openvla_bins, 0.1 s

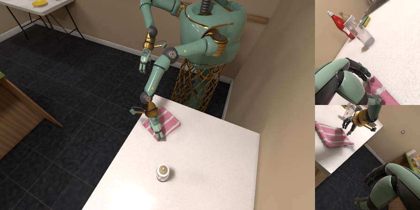R -65 -210 855, 0 57 82, -51 71 -49, 36, tips 13 15 104, 18 64 105, 3 64 105. L -10 143 733, 0 59 81, -52 -69 50, 43, tips 12 -12 104, 18 -67 105, 3 -67 105. Camera 714, 0 -57 -82

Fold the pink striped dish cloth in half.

128 128 128 128 128 128 116 128 128 128 128 128 128 128 128 128 128 129 129 128 128 128 136 128 128 128 128 128 128 128 128 128
